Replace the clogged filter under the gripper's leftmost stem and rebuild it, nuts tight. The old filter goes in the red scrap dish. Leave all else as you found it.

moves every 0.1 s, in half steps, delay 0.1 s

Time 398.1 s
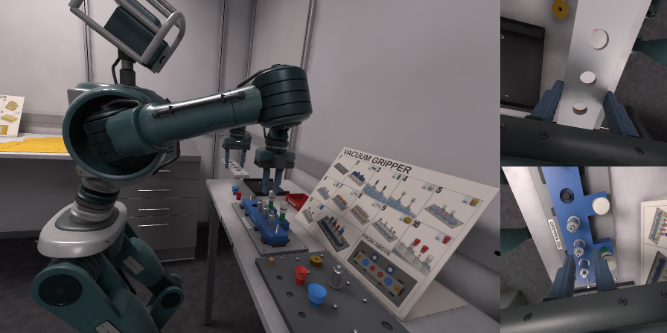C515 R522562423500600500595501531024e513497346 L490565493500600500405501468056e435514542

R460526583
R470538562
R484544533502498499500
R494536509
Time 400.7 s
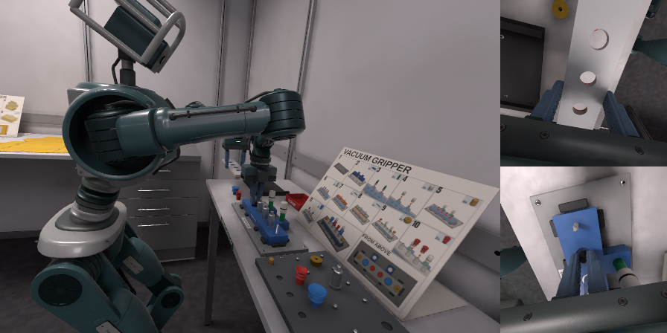C515 R514579439500600500595500532011e516504366 L490565493500600500405500468056e435514542

R500472500
R500464500501500497500
R503458501501500494500
R512464506501500494500
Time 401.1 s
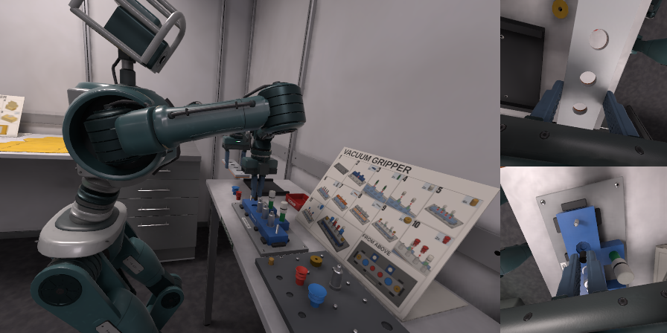C515 R514572439501600500595499532011e515501365 L490565493500600500405500468056e435514542

R525476515501500494500
R548488527503500493500
R572494540505500489500
R586498550505500487500e498508543
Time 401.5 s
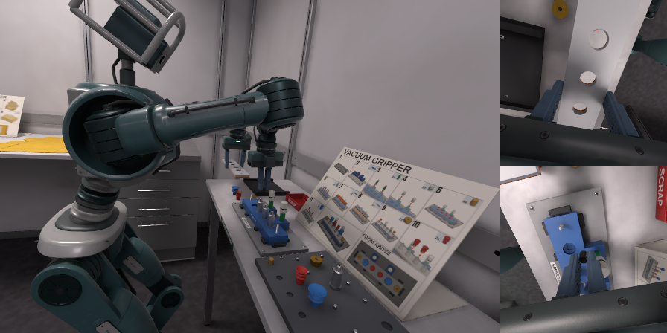C515 R524567444507600502595493532011e515499369 L490565493500600500405501468056e435514542

R592500553505500487500e495510549
R592500553505500487500
R592502553505500487500
R594502554504500485500
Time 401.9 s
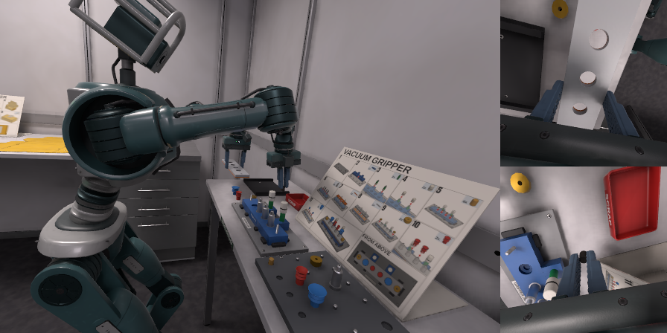C515 R544567455516599505594484531011e513503381 L490565493500600500405501468056e435514542

R594506554504500485500
R587510552507500485500 L500498500498500501500
R582514548507500485500
R561520536505500487500
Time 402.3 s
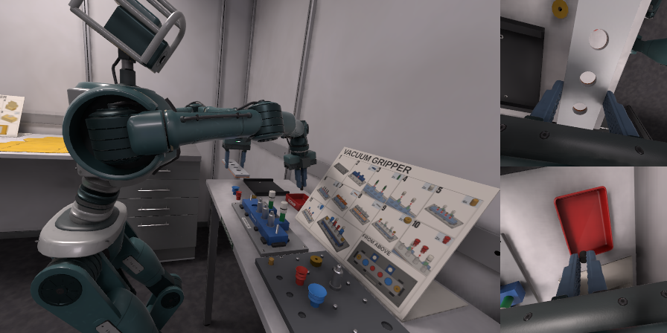C515 R560569464523597508592475530011e510509393 L490565493500600500405500468056e435514542

R538528523502500489500
R520522511502500492500
R508510504
R503502501
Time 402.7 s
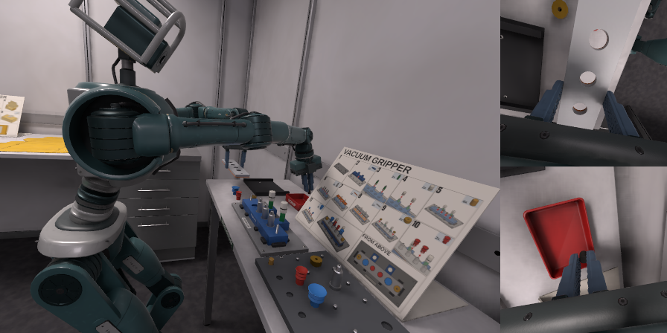C515 R567574468530595509590469530011e506516403 L490565493500600500405500468056e435514542

hold
hold
R493508500
R484520501501498502500
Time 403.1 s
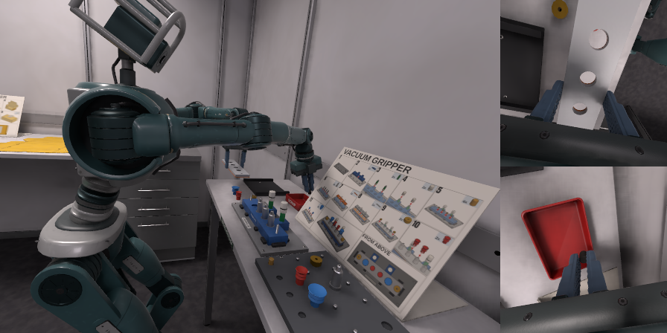C515 R567574468530595509590469530011e506516403 L490565493500600499405500468056e435514542

R486538500
R492554498
R496554501
R498538501
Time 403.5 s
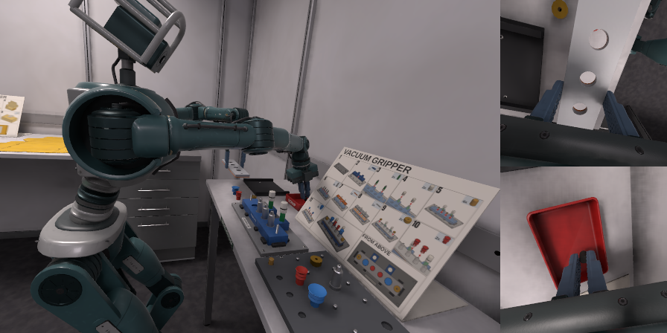C515 R565583468529595510590469530011e507519401 L490565493500600499405500468056e435514542

R500520500
hold
hold
R500500500500500500513
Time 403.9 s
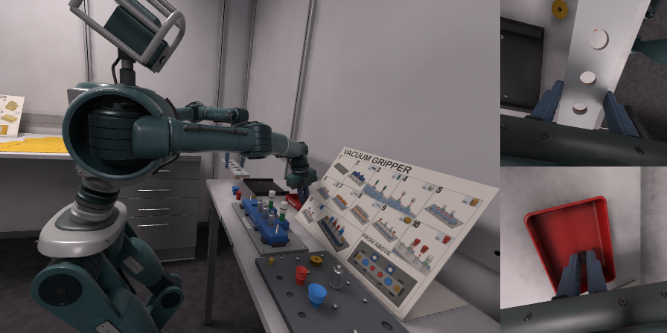C515 R565587469529595510590469530011e507522402 L490565493500600500405500468056e435514542

hold
hold
hold
hold
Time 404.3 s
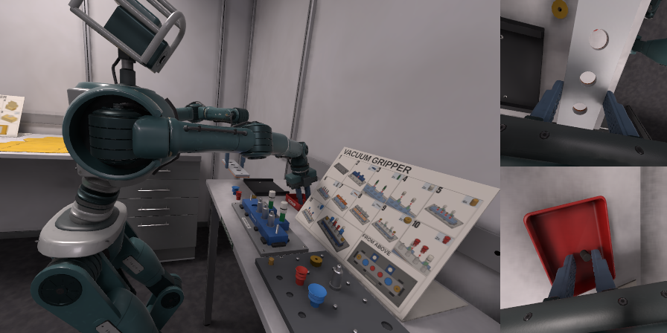C515 R565587469529595510590469530024e507522402 L490565493500600499405500468056e435514542

R500482500498500501500
R500458500
R492428496498500504500
R485408489497500507500
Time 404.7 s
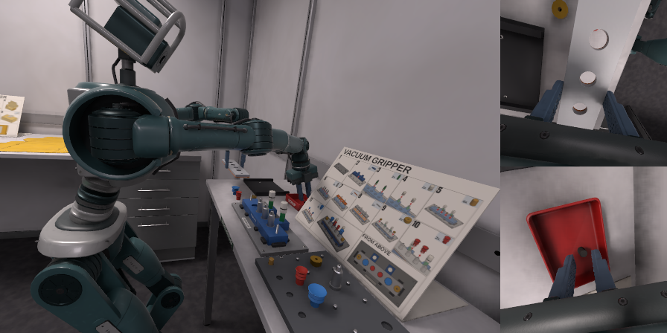C515 R564581469528595509590470530024e506520402 L490565493500600499405500468056e435514542

R466410475498500508500
R444428458498500508500
R426454446497500507500
R414476436497500507500e519442409
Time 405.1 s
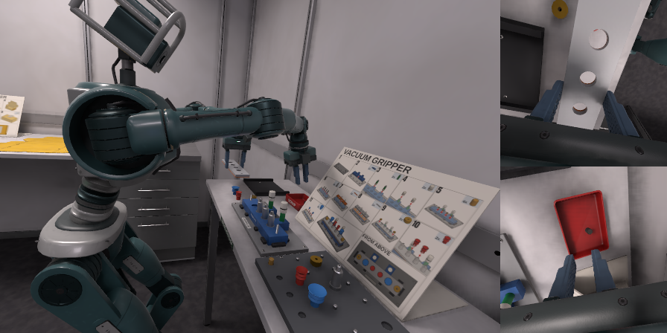C515 R554563461523597508592475531024e512504387 L490565493500600499405500468056e435514543

R409494429496500508500e513454410
R412500422497500509500
R418502416497500509500
R426502410497502509500
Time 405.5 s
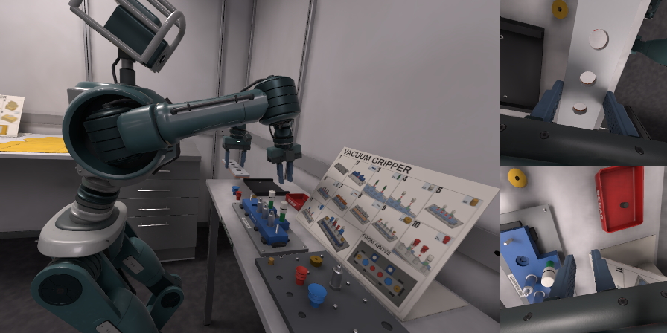C515 R537561448519598507593480532024e514497373 L490565493500600499405500468056e435514543

R434504405497502509500
R443504401497500509500
R456502394497500509500
R465502390497500509500e478498398
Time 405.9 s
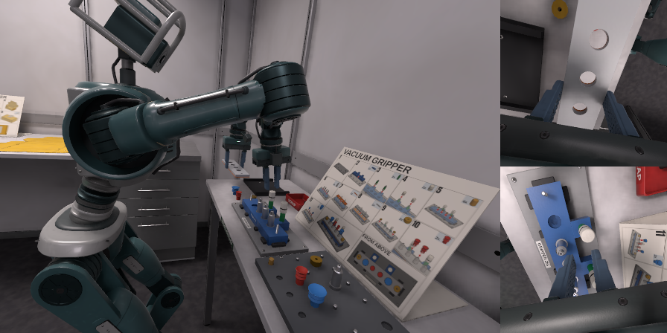C515 R525562427514599505594485532024e513494353 L490565493500600499405500468056e435514543

R477502389497500507500
R487502387497500507500
R497502387496500508500
R505504387496500508500
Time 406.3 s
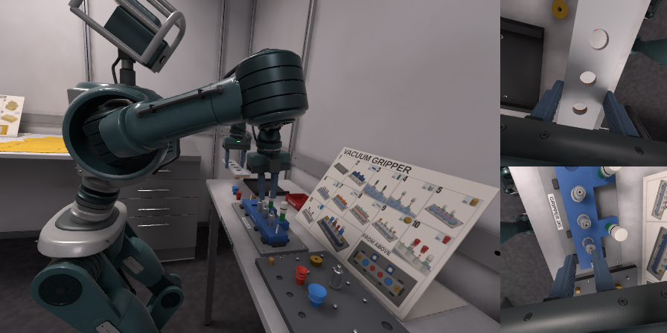C515 R521562404510599504594490532024e507496330 L490565493500600499405500468056e435514543

R509510389498500508500
R511518390498500508500e442534413
R510536398496500508500
R507554415496500508500
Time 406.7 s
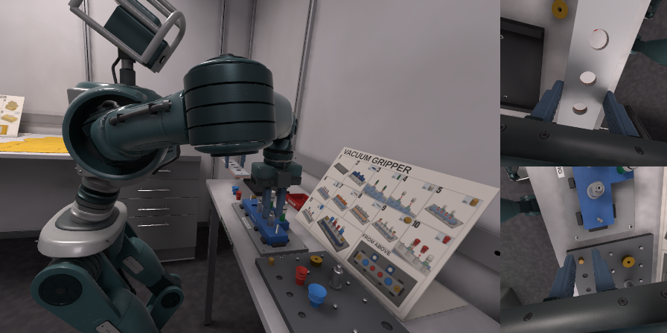C515 R523566378503600502595496532024e493505306 L490565493500600499405500468056e435514543

R505564443497500507500
R502560472498500504500
R499540491
R499518498
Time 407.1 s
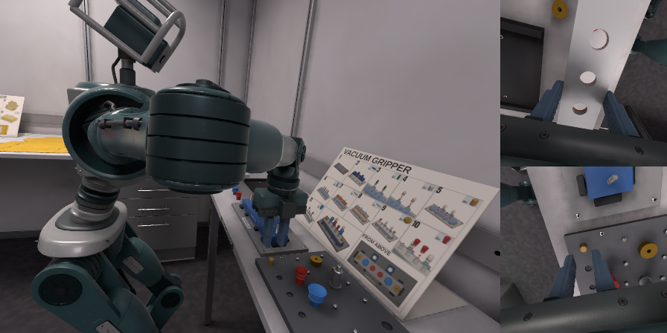C515 R523577370500600500595500532024e490510302 L490565493500600500405500468056e435514543

hold
hold
R500502500
R502516499
R502532499
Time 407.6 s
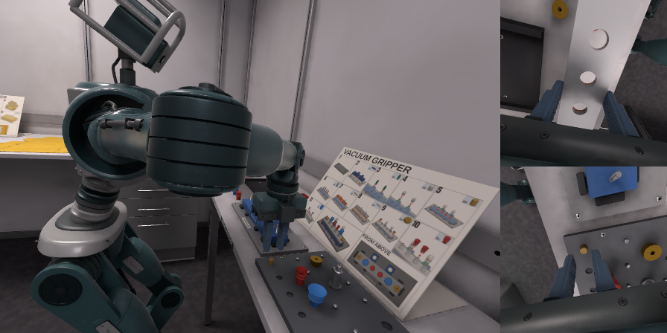C515 R523579369500600500595500532024e491511303 L490565493500600499405500468056e435514542

R502536499
R500528500
R500516500
hold
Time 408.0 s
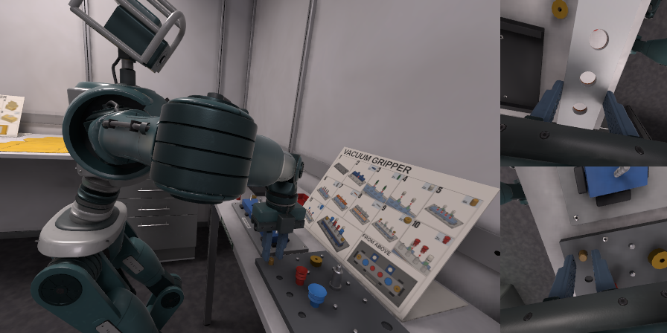C515 R524585369500600500595500532024e492512303 L490565493500600500405500468056e435514542

hold
R500500500500500500484
hold
hold
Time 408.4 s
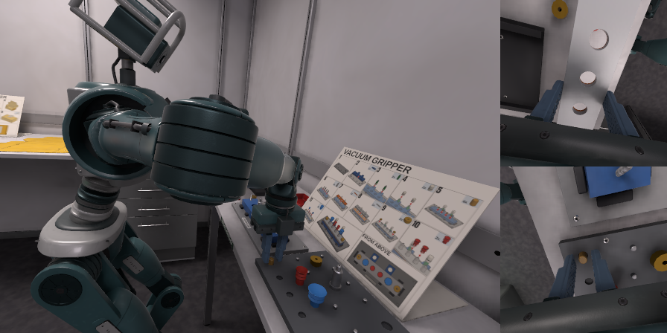C515 R523586369500600500595500532015e492513303 L490565493500600500405500468056e435514542

hold
hold
hold
R500496500
R500492500
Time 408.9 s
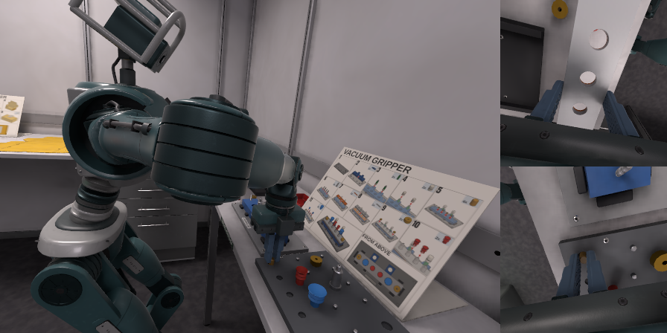C515 R523586369500600500595500532011e492513303 L490565493500600500405500468056e435514542

R500486500
R500482500
R499478498e496490498
R500472500e496488498
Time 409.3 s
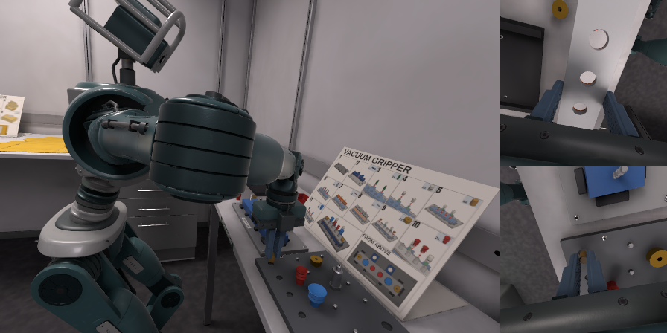C515 R523582369500600500595500532011e491512303 L490565493500600499405500468056e435514542

R501458502e496482501
R498446508e498484501
R495430528e511474516
R492424552498500501500e529458538
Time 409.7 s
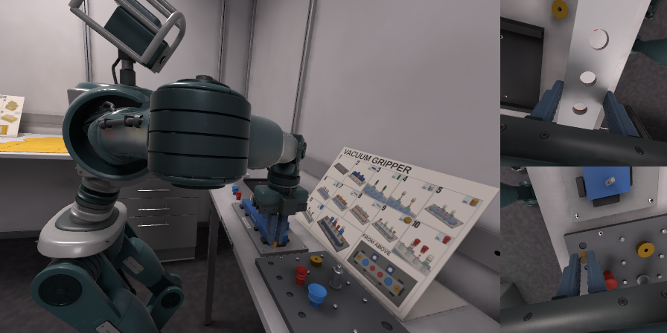C515 R523573371500600500595500532011e490509303 L490564493500600500405500468056e435514542

R491438579
R488462598
R485484605500502500500
R485494608
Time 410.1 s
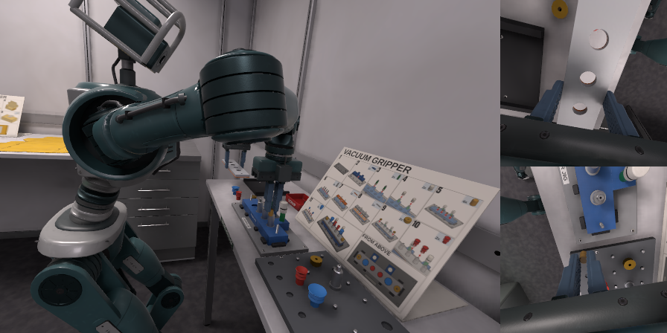C515 R521561392500600499595500532011e502499319 L490565493500600500405500468056e435514542

R486500610e545474600
R486500610e538476605
R487500611e531482608
R486500610
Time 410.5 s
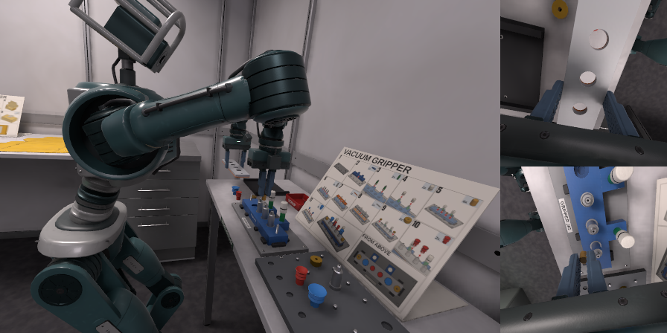C515 R518561413500600499595500532011e509495336 L490564493500600500405500468056e435514542

R485504608
R487514601
R490538577
R494560548
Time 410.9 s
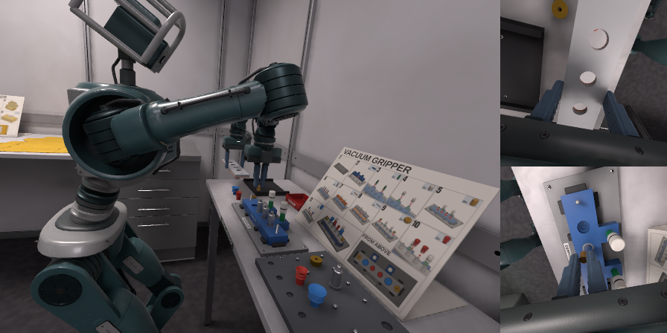C515 R515563435499600500595501532011e513494359 L490565493500600500405500468056e435514542

R498566521
R499556506
R502532499500500500500e502508506
Re499498503
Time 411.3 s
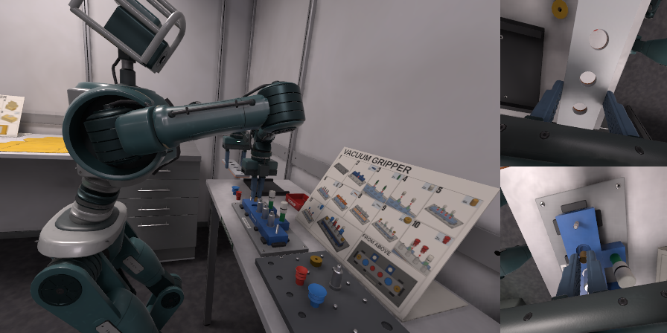C515 R514576439500600500595500531011e515501367 L490565493500600500405500468056e435514542

R499500498
R499500498
hold
R499502498
R499504498
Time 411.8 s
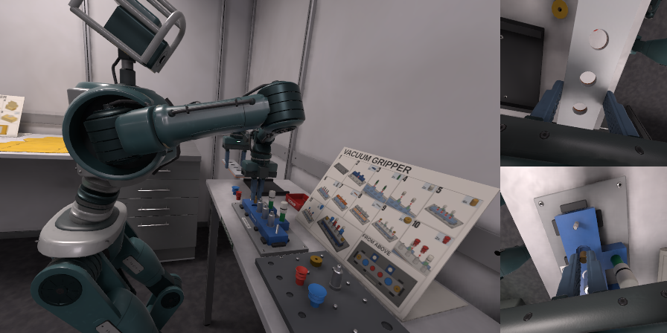C515 R514576439500600500595500532011e515500367 L490565493500600499405500468056e435514542

R501506497
R499510498
R499512498
R500510500
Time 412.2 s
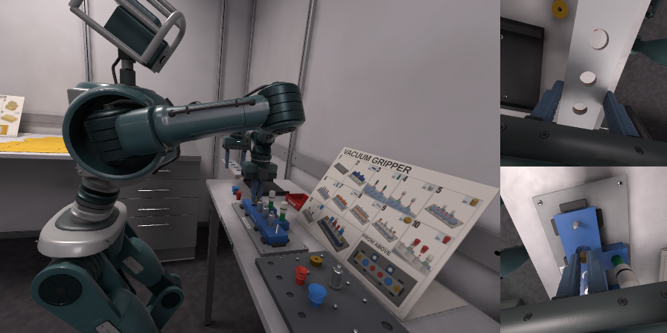C515 R514577439500600500595500531011e515501367 L490565493500600500405500468056e435514542

R500510500
R500510500
R500512500
R500510500
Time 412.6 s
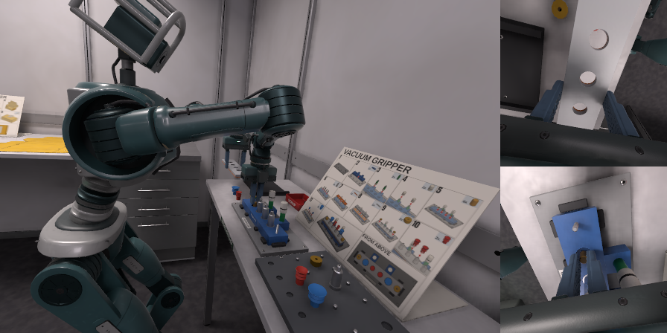C515 R514580439500600500595500532011e516502367 L490565493500600500405500468056e435514542

hold
hold
hold
R500500500500500500513
hold
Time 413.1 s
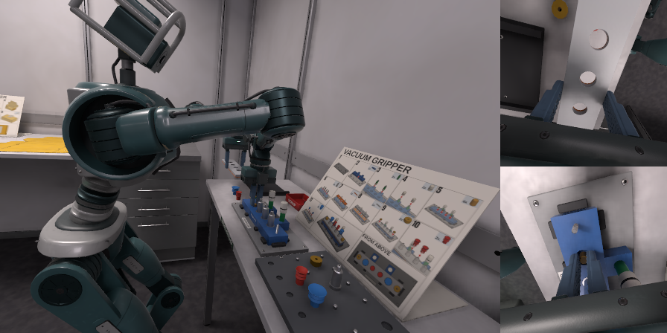C515 R514581439500600500595500532011e516503367 L490565493500600500405500468056e435514542

hold
hold
R500488500
R500466500
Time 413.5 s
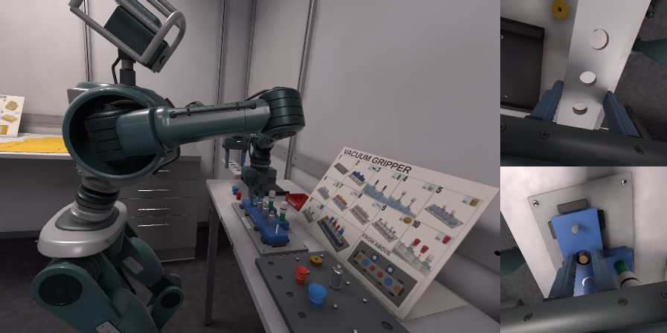C515 R514581439500600500595500532024e516503367 L490565493500600500405500468056e435514542

R503440493
R509418484
R517422464500500500508
R526446443
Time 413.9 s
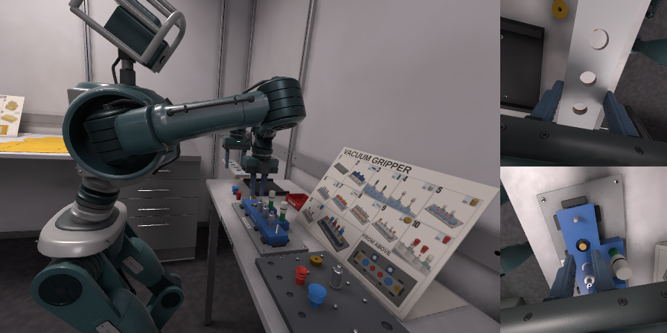C515 R515567437500600500595500532024e514496361 L490565493500600499405500468056e435514542

R537474423
R543490412e489498418
R546500405e484502414
R548500404
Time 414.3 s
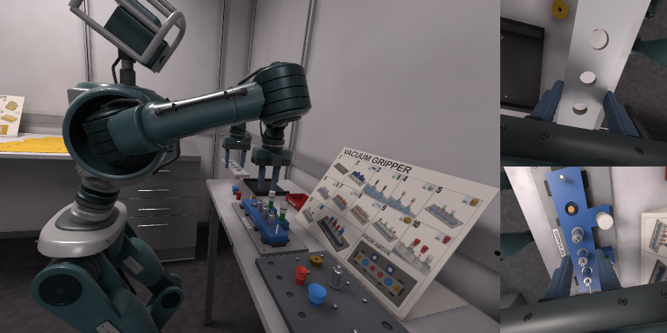C515 R524562420500600500595500531032e512495343 L490565493500600499405500468056e435514543

R548500404
R548500404
R547500402
R548500404
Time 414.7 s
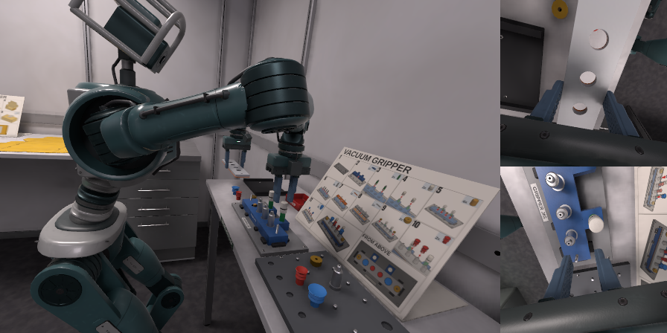C515 R534562399500600500595500531032e507499326 L490565493500600499405500468056e435514543

R549500403e469510441
R549502403
R548502404
R548504404500500500500
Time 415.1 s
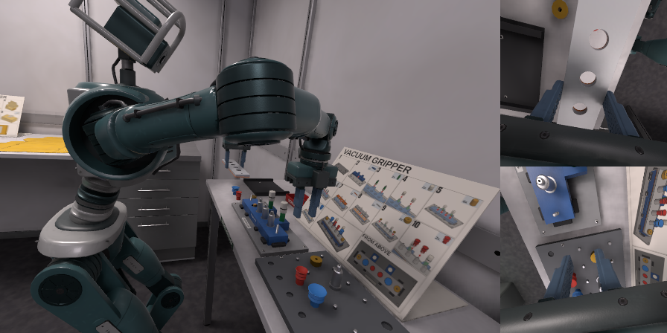C515 R543562380500600500595500531032e502501317 L490565493500600499405500468056e435514543

R547512407
R545524410
R536534429
R522542458
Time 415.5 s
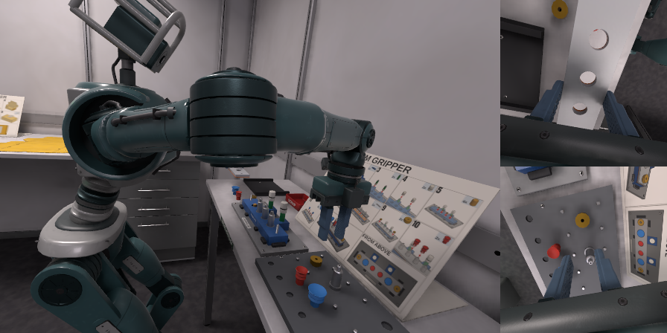C515 R553565360499600500595500531032e497506309 L490565493500600499405500468056e435514543

R507534483
R502518496
hold
hold
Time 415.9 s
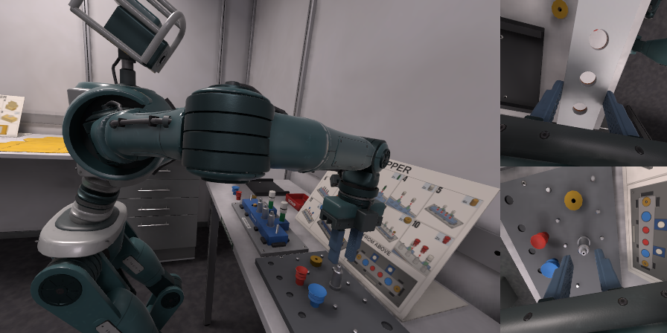C515 R556572354500600500595500531032e496509308 L490565493500600500405500468056e435514542

hold
R500498500
hold
R500498500
R500498500
Re497492499
hold
